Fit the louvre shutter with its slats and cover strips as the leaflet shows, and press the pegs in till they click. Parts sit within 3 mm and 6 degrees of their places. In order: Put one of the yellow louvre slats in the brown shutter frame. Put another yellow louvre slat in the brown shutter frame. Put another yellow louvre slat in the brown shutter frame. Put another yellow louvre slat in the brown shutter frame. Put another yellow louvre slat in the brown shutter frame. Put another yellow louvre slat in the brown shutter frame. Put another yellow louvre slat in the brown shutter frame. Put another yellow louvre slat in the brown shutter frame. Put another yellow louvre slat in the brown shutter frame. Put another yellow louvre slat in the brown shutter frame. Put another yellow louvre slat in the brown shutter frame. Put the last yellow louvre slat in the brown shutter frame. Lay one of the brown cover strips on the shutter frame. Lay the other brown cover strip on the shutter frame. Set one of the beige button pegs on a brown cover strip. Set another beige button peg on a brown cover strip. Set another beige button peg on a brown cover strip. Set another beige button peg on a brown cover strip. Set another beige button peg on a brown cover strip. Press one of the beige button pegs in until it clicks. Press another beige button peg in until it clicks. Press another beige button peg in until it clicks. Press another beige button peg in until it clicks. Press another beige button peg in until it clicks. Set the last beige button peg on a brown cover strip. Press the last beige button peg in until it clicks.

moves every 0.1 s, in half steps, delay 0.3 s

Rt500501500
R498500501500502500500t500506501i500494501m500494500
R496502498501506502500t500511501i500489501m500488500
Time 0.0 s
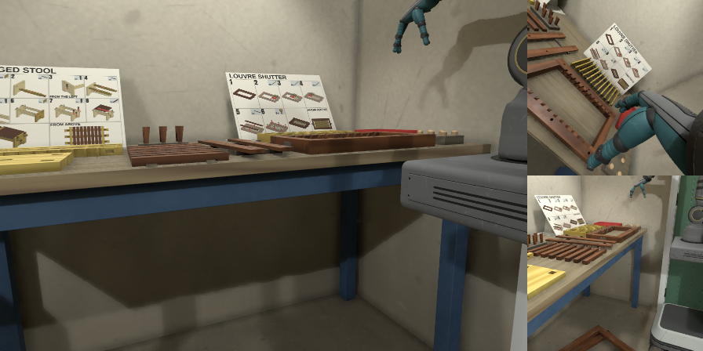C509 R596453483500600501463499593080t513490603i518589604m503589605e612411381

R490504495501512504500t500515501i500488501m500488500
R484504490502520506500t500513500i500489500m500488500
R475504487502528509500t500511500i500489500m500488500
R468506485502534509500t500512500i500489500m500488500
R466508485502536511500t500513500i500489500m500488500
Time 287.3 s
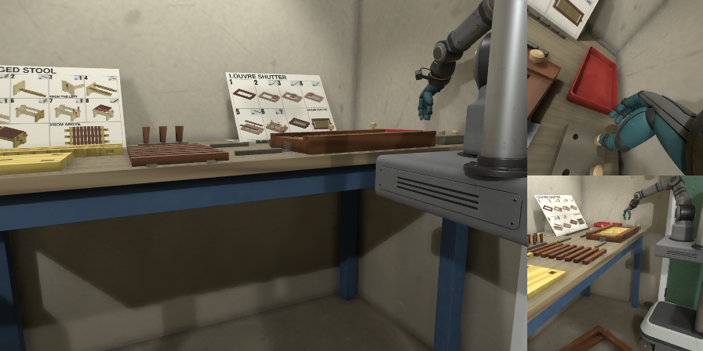C509 R635500537500600501512499599030t513518604i517561605m504561605e636432435

R500526500
R498522501
R498516501
R498510501
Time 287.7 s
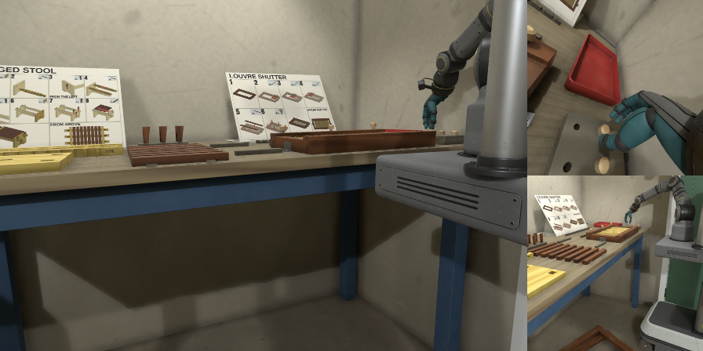C509 R638508537500600501514499599030t513518604i517561605m504561605e637434437

R500504500
hold
hold
R501498502
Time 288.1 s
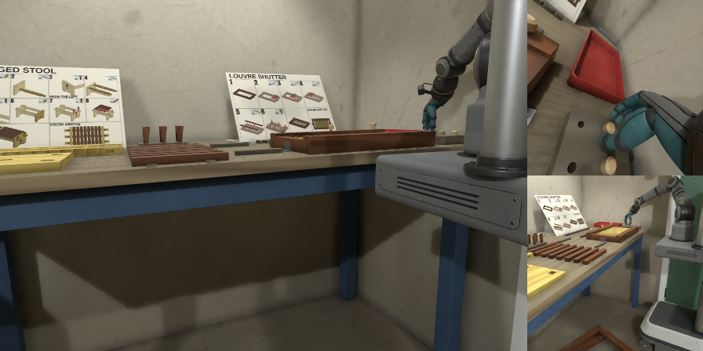C509 R638511537500600501514499599030t513518604i517561605m504561605e637435438

hold
R501496502
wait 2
R501498502
hold
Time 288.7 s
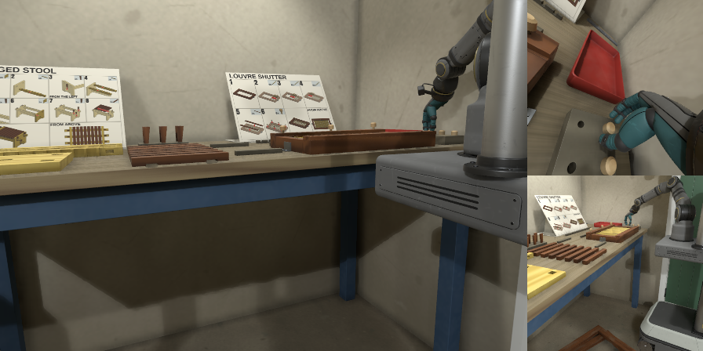C509 R638511537500600501514499599030t513518604i517561605m504561605e637435438

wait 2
Rt500502500i500497500m500498500
Rt500504500i500495500m500496500
Rt500504500i500495500m500496500
Rt500504500i500495500m500496500
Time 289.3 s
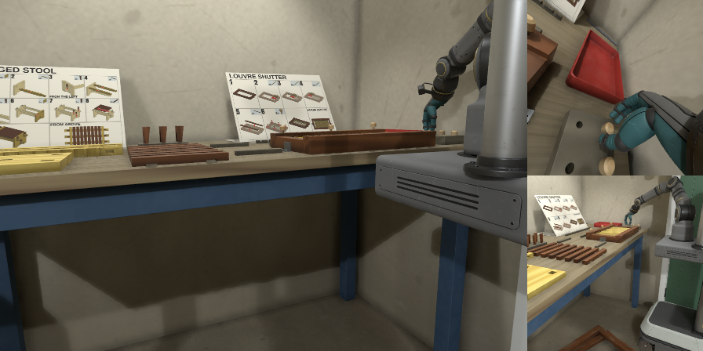C509 R638510537500600501514499599030t513518604i517561605m504561605e637435438

Rt500503500i500495500m500496500
Rt500503500i500495500m500496500
Rt500503500i500494500m500496500
Rt500504500i500494500m500496500
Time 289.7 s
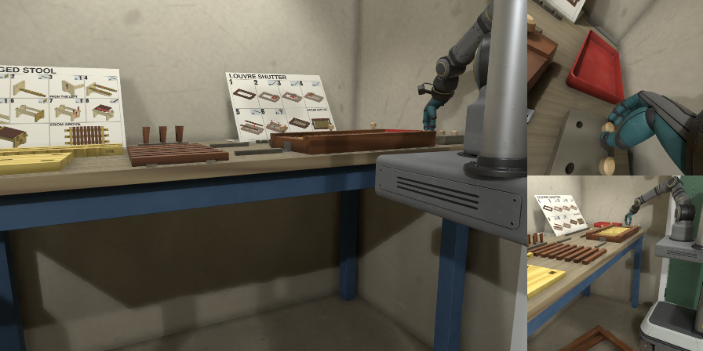C509 R638510537500600501514499599020t513523604i517555605m504556605e637435438

Rt500499500i500494500m500496500
Ri500499499m500496500
Ri500500499m500496500
Rm500495500
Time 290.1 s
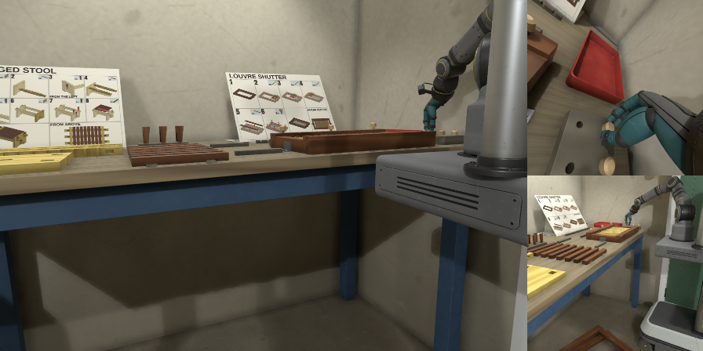C509 R638510537500600501514499599014t513524605i517550606m504552605e637435438

Rm500495500
Rt500505499i500498499m500500499
Rt500508498i500496499m500500499
Rt500507499i500497499m500501499
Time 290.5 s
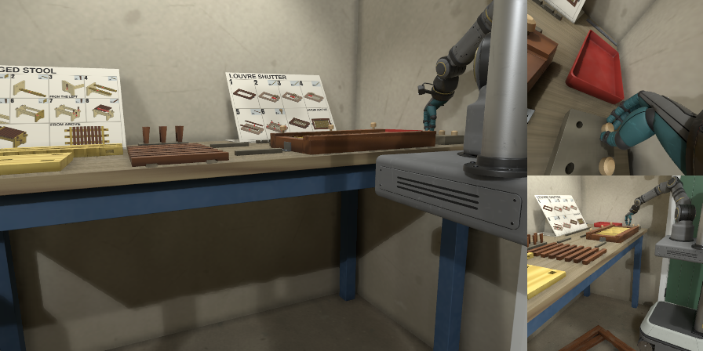C509 R638510537500600501514499599014t513522605i517550605m504547606e637435438

Rm500499499
Ri500496499m500498499
Rm500497499
R500498500
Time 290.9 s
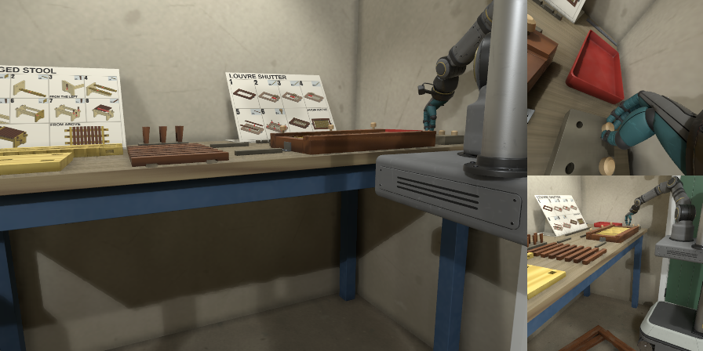C509 R638510537500600501514499599012t513524604i518549605m503548605e637435438

R500494500m500498499
R500488500
R500482500
R499476498
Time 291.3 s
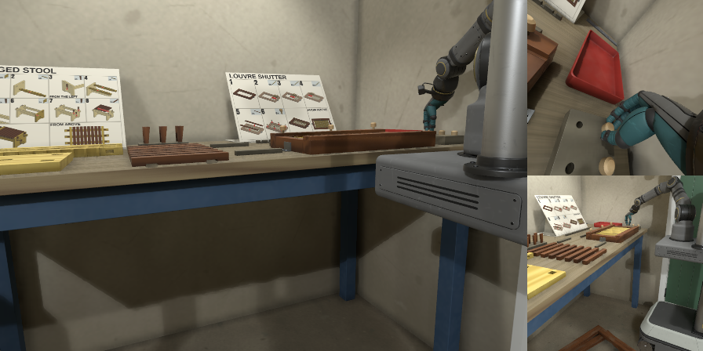C509 R638510537500600501514499599012t513524605i518549605m503548605e637435438

R497474500
R497470500
R500466500
R499458498
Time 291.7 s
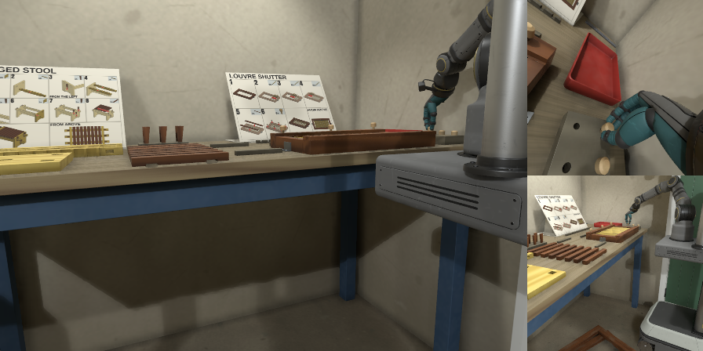C509 R638507537500600501514499599012t513524605i518549605m503548605e636434437

R496452495
R483448486e493478477
R471450475e487468469
R452460460500494500500e483460459
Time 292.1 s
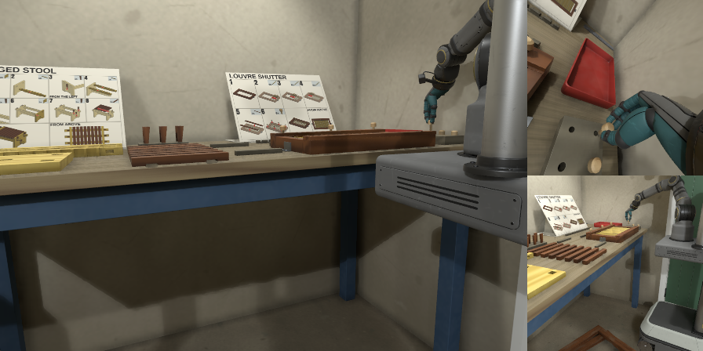C509 R638501537500600501514499599012t513524605i518549605m503548605e636432435

R437470449500488500500e478458453
R428482438500480500500e478460447
R422490435500476500500t501507499i499496499e478464445
R418496430500474500500t501508498e478466445
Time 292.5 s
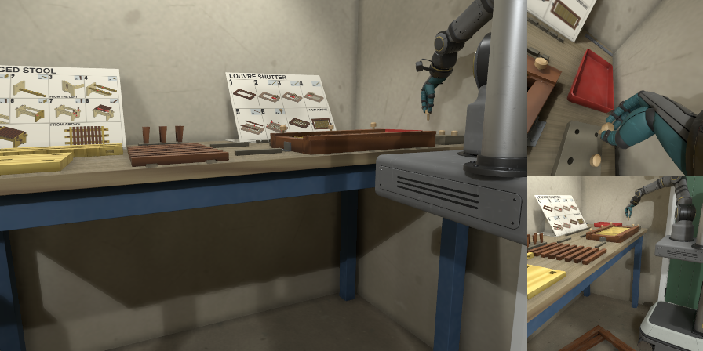C509 R631493531500600502512498599012t513524605i518549605m503548605e633425429

R416498430498472501500i499495499
R414498429498472501500i500494498
R414498429498470501500
R413498427500470500500
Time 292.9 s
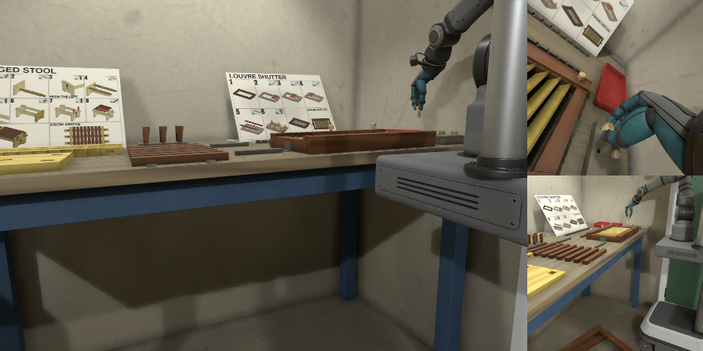C509 R619491521500600502499498600011t513524605i517549605m503548605e630420421

R413498430498470501500
R416498430498472501500
R417496432498472501500
R417496429500472500500
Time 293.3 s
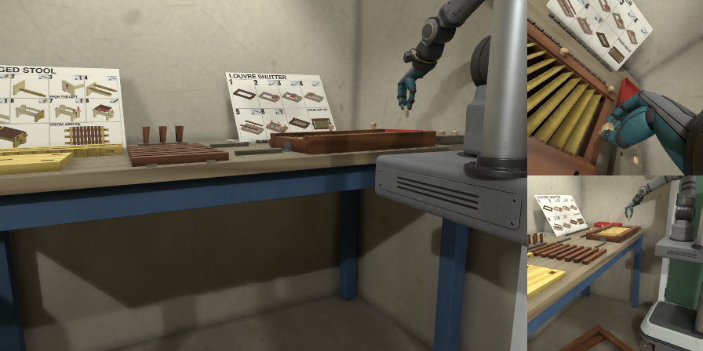C509 R602491507500600502480498598011t513524604i518548605m503548605e625415410

R417496429500470500500
R417496429500470500500
R421496431498472501500
R429504440498474501500
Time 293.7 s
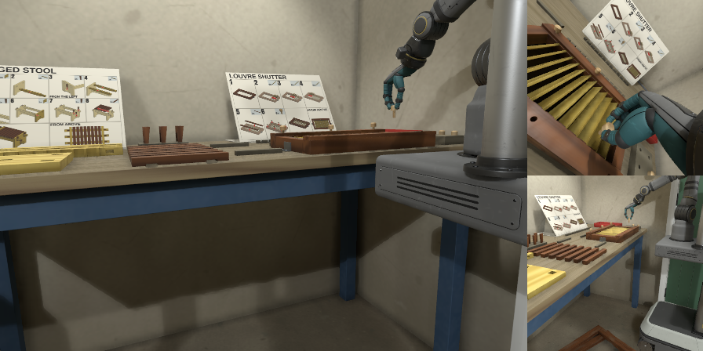C509 R590491496500600502466498594011t513524604i518548605m503548605e625414404

R441512450498478501500
R460518469
R478520484t501507498i499495498
R492522494t500505499i499496499m500499500
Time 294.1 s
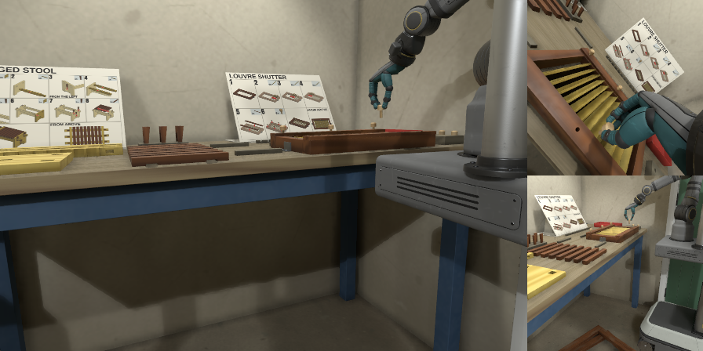C509 R577491484500600502451498587011t513524604i518548605m503548605e628415400

R499524498
R500524500
R498522501500498500500t501505499i500496498
R500516503
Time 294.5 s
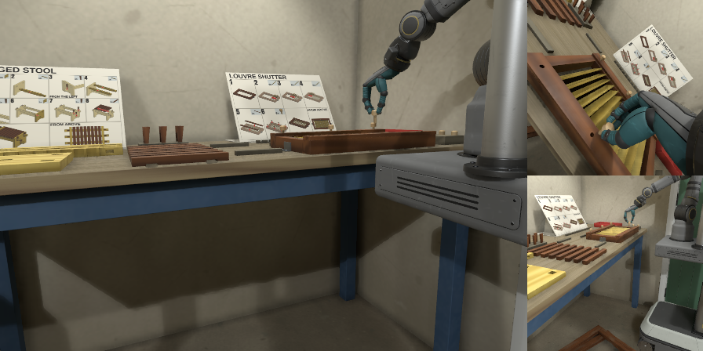C509 R573494481500600502448498585011t513524604i517549605m503548605e628415400

R500512500
hold
hold
hold
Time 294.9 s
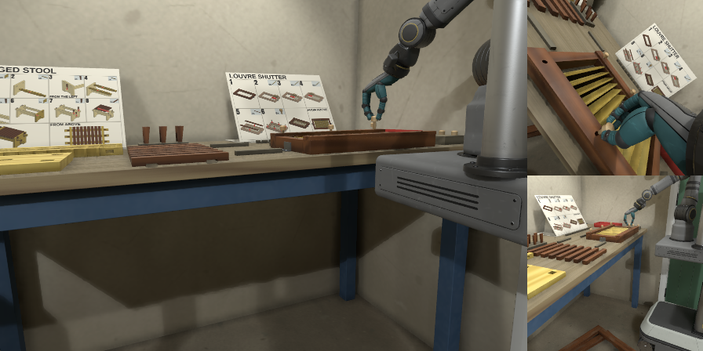C509 R573498481499600502447498585012t513524604i518549605m503548605e626415402

R500502503
R501502504498500501500
R501504504496500501500
R501506504
R501506504496500501500
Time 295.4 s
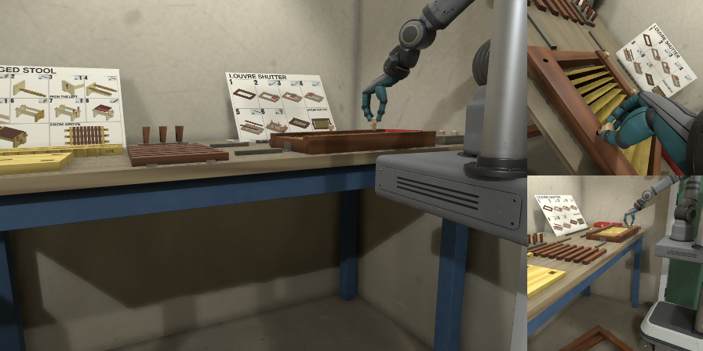C509 R573499481499600502447498585012t513524605i518549605m503548605e626414402

R501508504497500503500
R501508504
R500508503498500501500
R501506502
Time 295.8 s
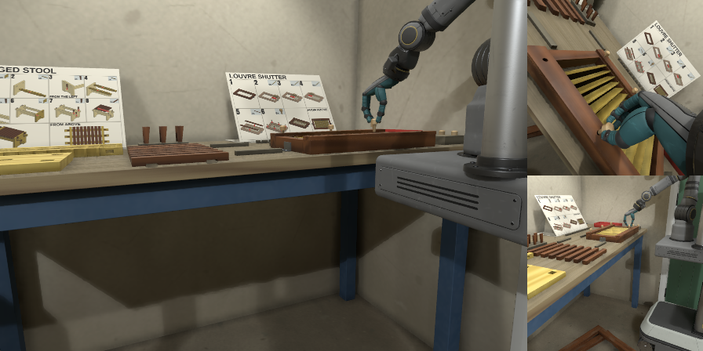C509 R573500482498600499447500585012t513524605i518549605m503548605e626415404

R501506502
R501508502
R500508503
R500508503
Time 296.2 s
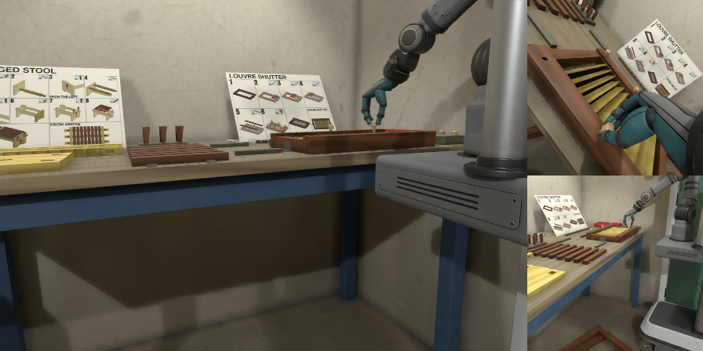C509 R573501482498600499447500585012t513524605i518549605m503548605e626415405

R501508502
R501510502
R500512500
R500510500t501507498i500496499m501498499
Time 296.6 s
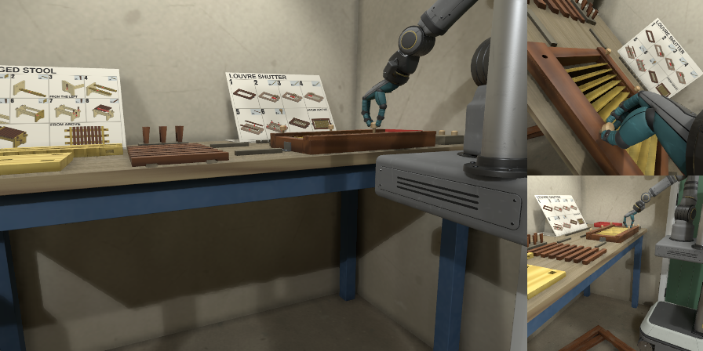C509 R573502482498600499447500585011t513524604i518548605m503548605e625415406

R501508502
R501506502t500508498i500495499
hold
hold
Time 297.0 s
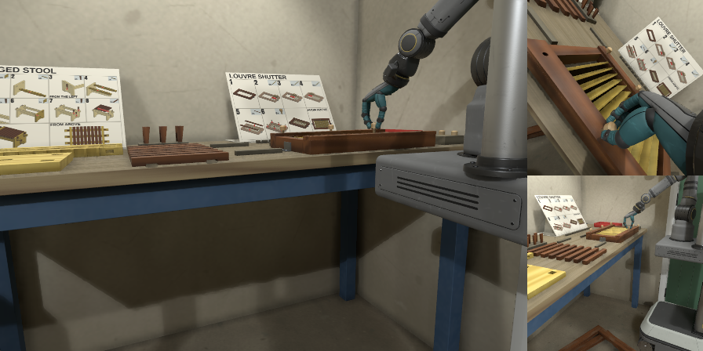C509 R573504482498600499447500585011t513524604i518548605m504548605e624414406

hold
hold
R500502500
hold
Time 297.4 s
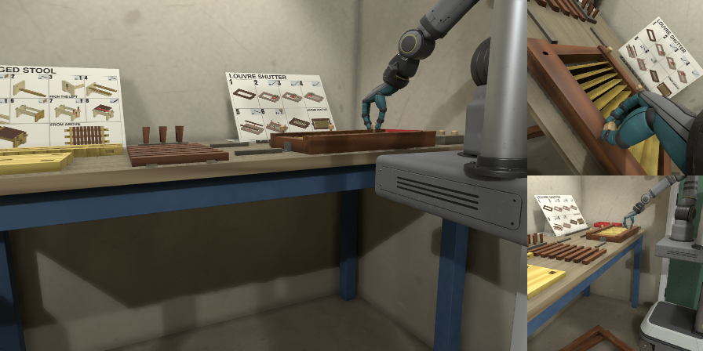C509 R573504482498600499447500585011t513524604i518548605m504548605e624414407

hold
R500502500
R500504500
hold
R500506500
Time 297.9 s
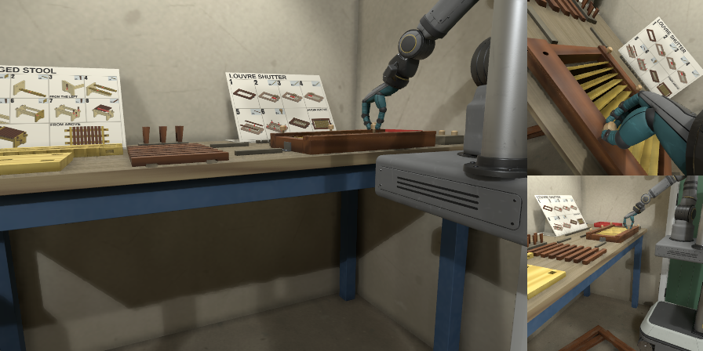C509 R573504482498600499447500585011t513524604i518548605m504548605e624414407

hold
hold
hold
Rt501505499i499496499
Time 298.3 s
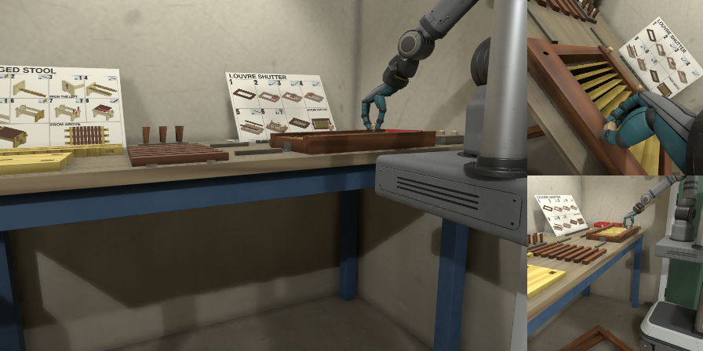C509 R573505482498600499447500585011t513524604i518548605m504548605e624414407

R500502500t500502500i500499500m500499500
Rt500499500i500501500m500501500
Rt500499500i500501500m500502500
Rt500498500i500502500m500502500
Rt500498500i500503500m500503500
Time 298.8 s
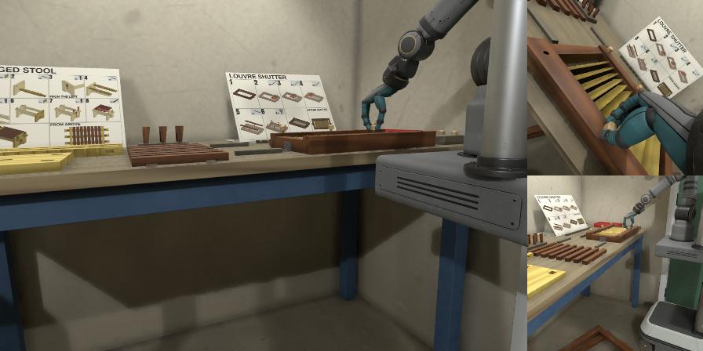C509 R573505482498600499447500585011t513524604i518548605m504548605e624414407

Rt500495500i500508500m500507500
Rt500494500i500511500m500510500
Rt500496500m500509500
hold
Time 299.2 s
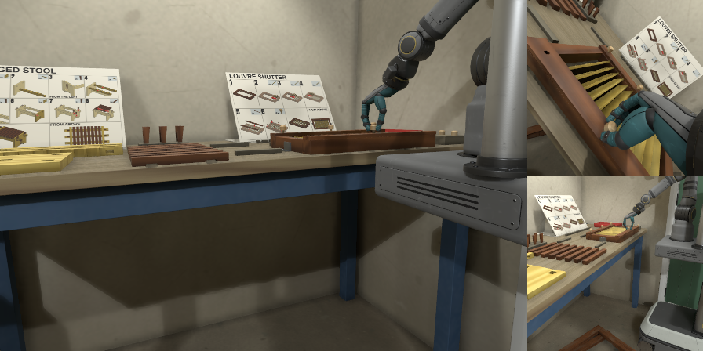C509 R573505482498600499447500585016t513522604i518551605m504551605e624414407

hold
hold
hold
hold
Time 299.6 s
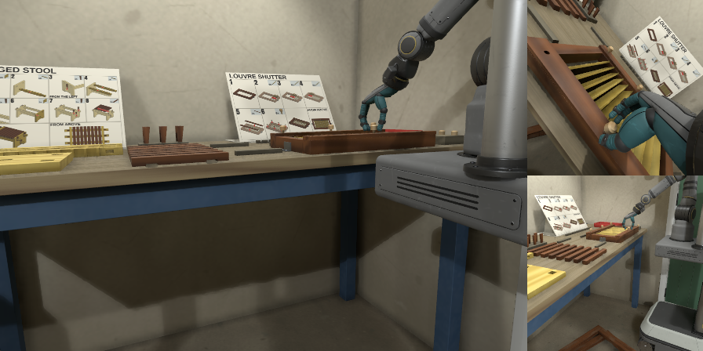C509 R573505482498600499447500585030t512517604i518561605m504560605e624414407

R500496500
R498488501
R498476501
R503466503
R514462509
R526462517500502500500
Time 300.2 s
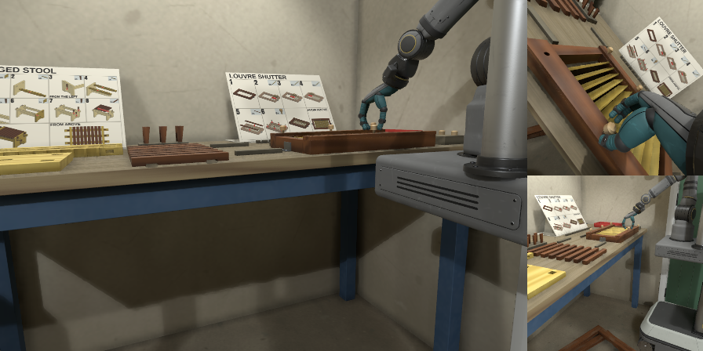C509 R572503482498600499447500585031t512517604i518561605m504561605e624414406

R545468530500506500500
R561476540500512500500
R579490548500518500500
R588500553502524499500
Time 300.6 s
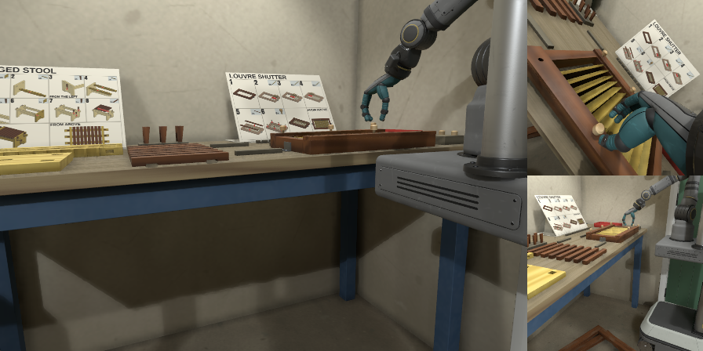C509 R575498483498600499448500585031t512517604i518561605m504561605e628415404

R594506559502528499500
R595506561502530499500
R595506561502530499500
R594504559503532497500
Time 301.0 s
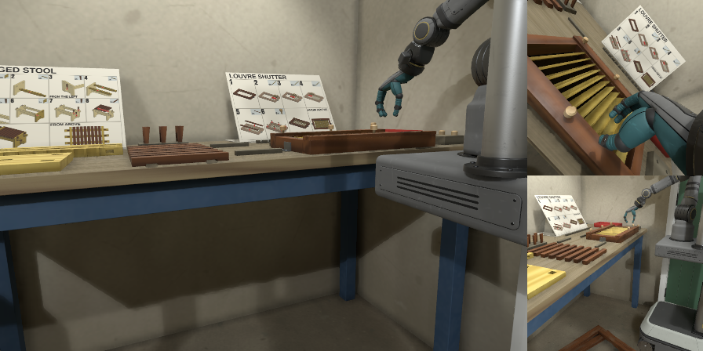C509 R590496493498600499459500591031t512517604i518561605m504561605e631417405

R594504559503532497500
R592504560503532497500
R594504559502530499500
R592506558502530499500
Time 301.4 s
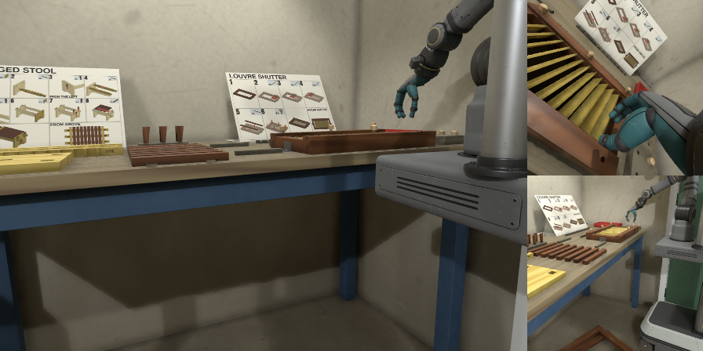C509 R604497502498600500474499597031t512517604i518561605m504561605e631417408

R591506559503530497500
R589506560503530497500
R591504562503530497500
R589508557502530499500e518528545
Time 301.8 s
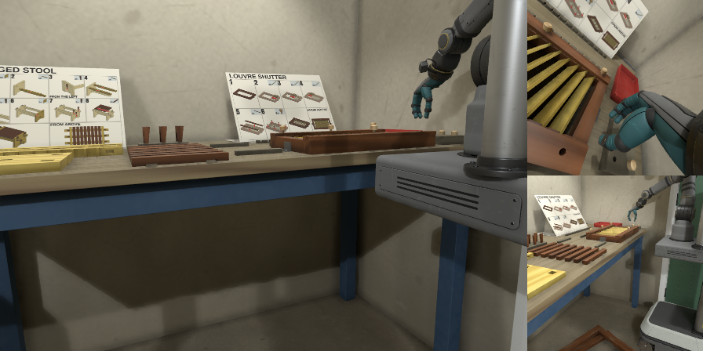C509 R620498512498600501492499600031t512517604i518561605m504561605e631418414

R576518548502526499500e518528542
R557528538502518499500
R534538524502510499500
R519542513
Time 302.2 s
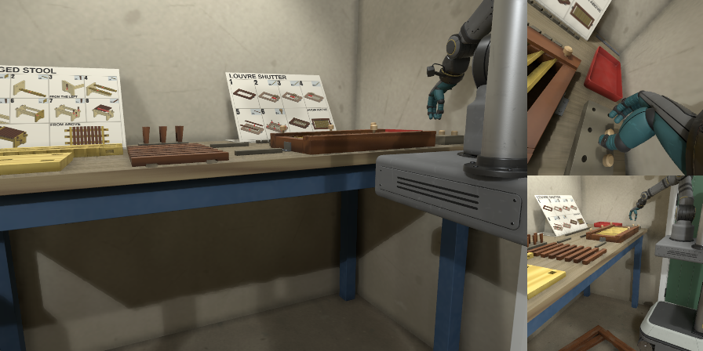C509 R638500523500600502512498599031t512517604i518561605m504561605e634424423

R507538505
R501532502
R498524501
R500522500
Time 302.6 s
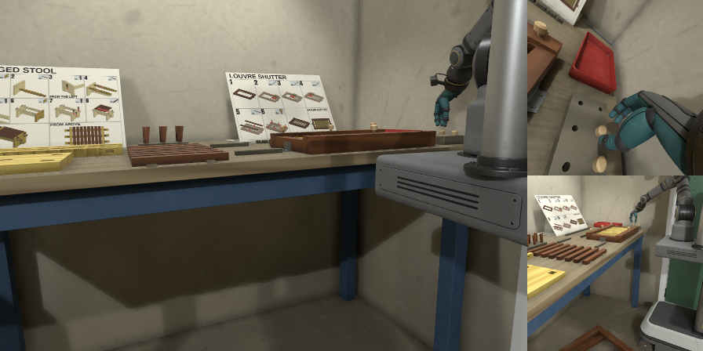C509 R642506526500600503516497599031t512517604i518561605m504561605e636427428

R498516501
R498510501
R498504501
hold
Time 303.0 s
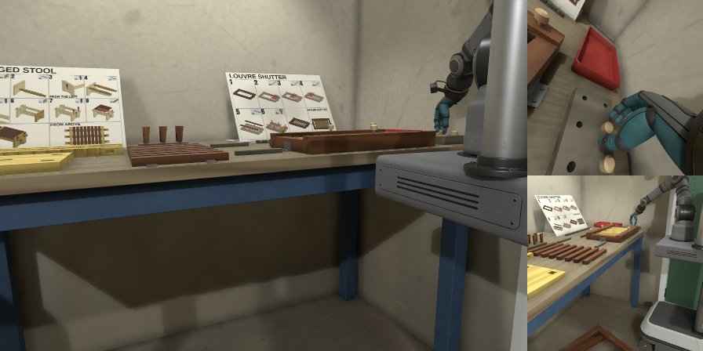C509 R642510526500600503516497599031t512517604i518561605m504561605e636428429

Rt500501500
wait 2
Rt500505500i500494500m500495500
hold
R501502502t500505500i500494500
Rt500505500i500494500m500495500
Rt500505500i500494500m500495500
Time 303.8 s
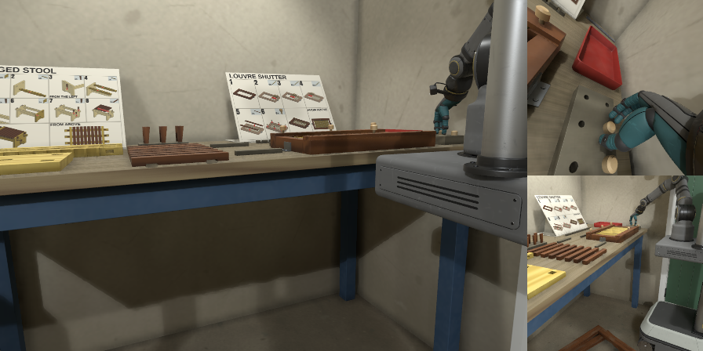C509 R642511526500600503516497599028t512518605i518559606m504559605e636428430

Rt500505500i500494500
Rt500505500i500494500m500495500
Rt500506500i500494500m500495500
Rt500503499i500499499m500495500
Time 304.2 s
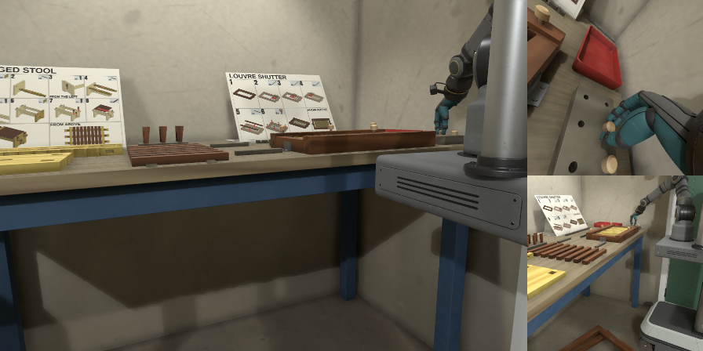C509 R642511526500600503516497599016t513523605i518551606m504553605e636428430

Rt500502499
Rt501508498i499494498m500499499
R500502500t501512497i499491498m500499499
hold
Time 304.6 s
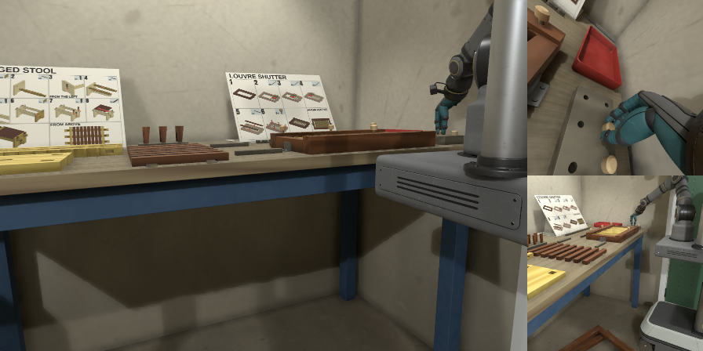C509 R642511526500600503516497599013t513523605i518549606m504549606e636428430

Rm500498498
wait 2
R500500500
R500496500
R500488500
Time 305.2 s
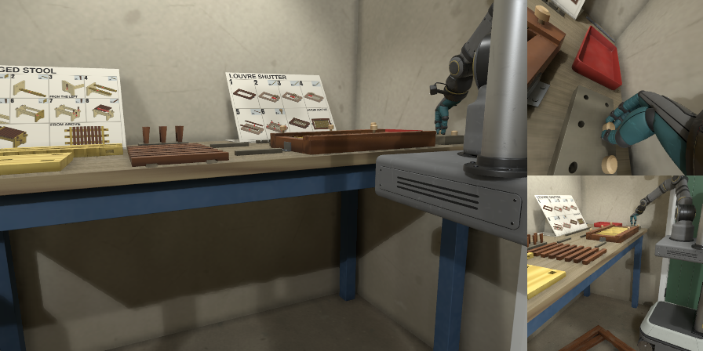C509 R642511526500600503516497599011t512525605i518548606m504549605e636428430

R500482500t501508498i499493498m500498500
R500476500
R500472500
R500466500
R500460500
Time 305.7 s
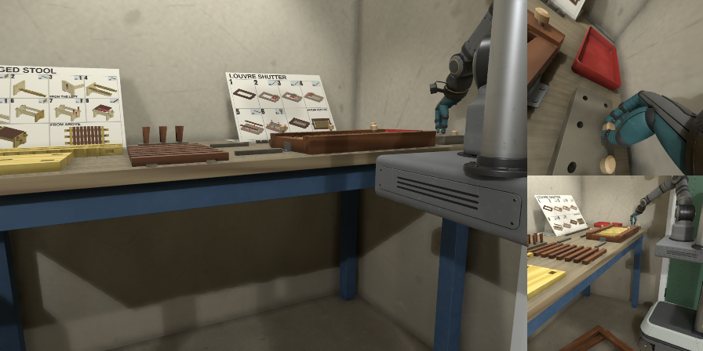C509 R642509526500600503516497599011t512525605i518548606m504549605e636428429

R496452495
R488446492
R474444485
R458450479
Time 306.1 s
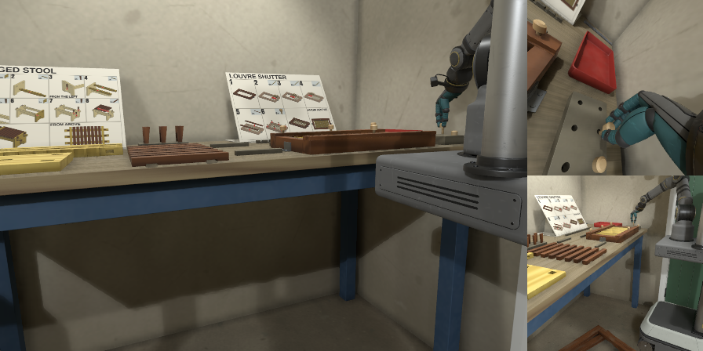C509 R642504526500600503516497599011t512525605i518548607m504549605e636426427

R436462468500494500500
R418474457500488500500e463468461
R407488451499482498500
R402496448497480500500
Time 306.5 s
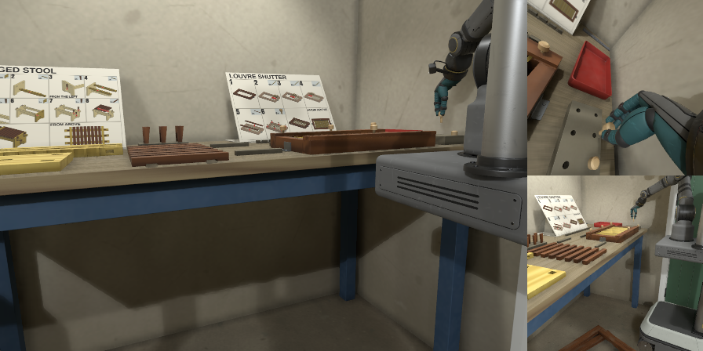C509 R637494523500600503516497599011t512525605i518548606m504550605e630421421

R399500447497480500500t501509498m500497499
R398498446498480501500t501510497i499493497
R398498446498480501500
R398500446498480501500m500497498e453484458
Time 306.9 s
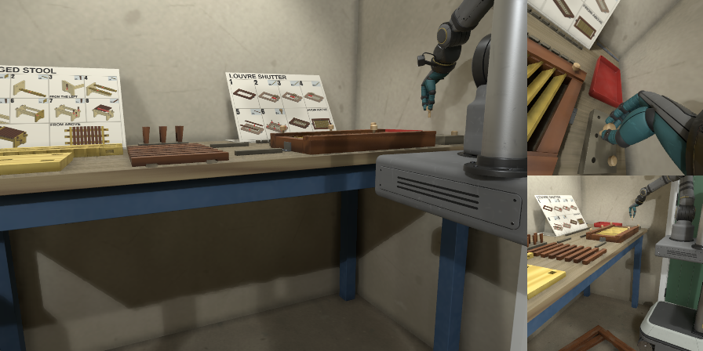C509 R622492515501600503506497600010t512525605i518547606m504550605e623415414

R399504445498480501500t500509498i500496499m500495498e472490461
R401504443498480501500t499505499i500499500m500494497
R401500443498478501500
R398496443498478501500
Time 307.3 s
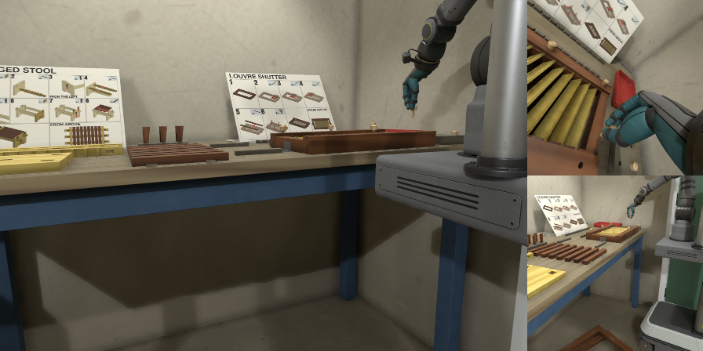C509 R606491507500600503496497600005t513528604i517542604m503551606e615412409

R396496444498478501500i500498499
R396498444497480500500e519502489
R398498446497480500500e523504499
R398496446498480501500e521504509
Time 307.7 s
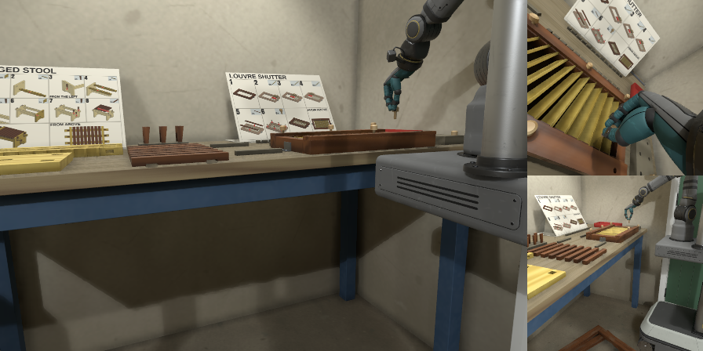C509 R587492496500600502482498598004t513529604i517541604m503550605e616412402

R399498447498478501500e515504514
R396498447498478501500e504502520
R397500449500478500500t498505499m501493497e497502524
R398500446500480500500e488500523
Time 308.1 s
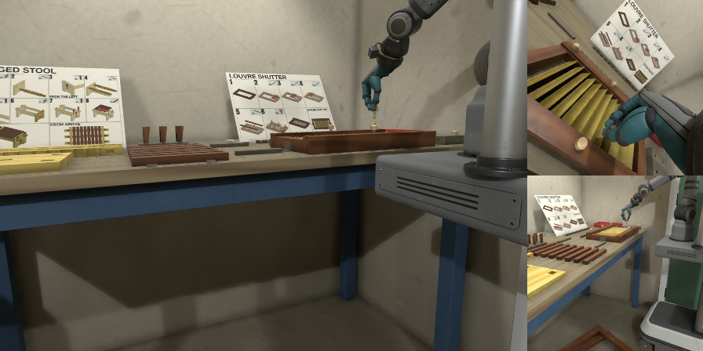C509 R569491486500600501471499596004t513529604i517540603m503550605e619412402

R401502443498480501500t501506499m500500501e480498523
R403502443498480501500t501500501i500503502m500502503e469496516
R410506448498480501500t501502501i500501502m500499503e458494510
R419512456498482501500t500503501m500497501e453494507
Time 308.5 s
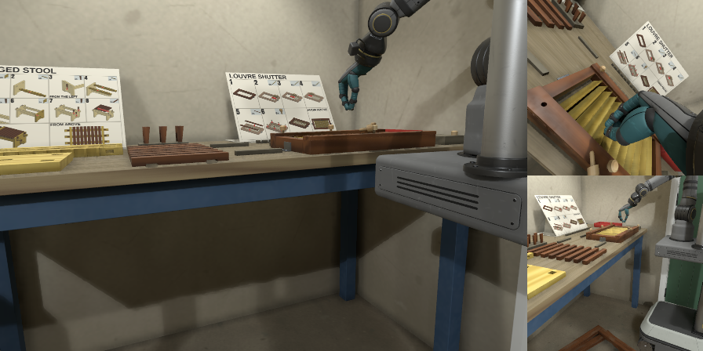C509 R553491478500600502460499592000t512531604i517540604m504544603e618413405

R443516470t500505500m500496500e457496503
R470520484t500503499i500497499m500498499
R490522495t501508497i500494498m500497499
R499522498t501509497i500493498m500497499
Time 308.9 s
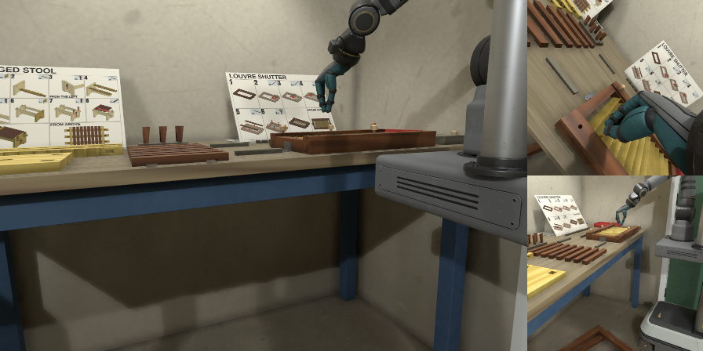C509 R537492468500600501450499586000t512533605i517543606m504544606e611412407

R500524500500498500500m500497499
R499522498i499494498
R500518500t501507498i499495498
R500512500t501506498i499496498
